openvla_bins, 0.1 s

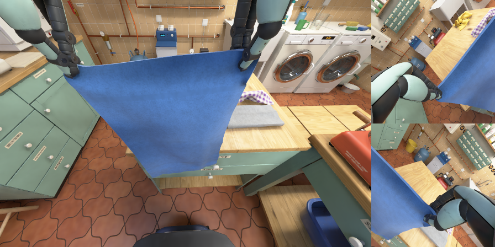R 74 -82 160, -1 64 77, -13 -76 63, 0, tips 14 34 103, 18 47 105, 4 45 104. L -145 -73 157, -1 65 76, -3 76 -65, 0, tips 10 -36 105, 15 -36 103, 6 -42 107. Base. Head -3 34. Camera 1242, 1 -64 -77

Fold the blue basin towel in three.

128 131 131 126 128 128 0 128 128 128 128 128 128 128 128 128 128 131 131 127 128 129 0 128 128 128 128 128 128 128 128 128 128 128 128 128 128
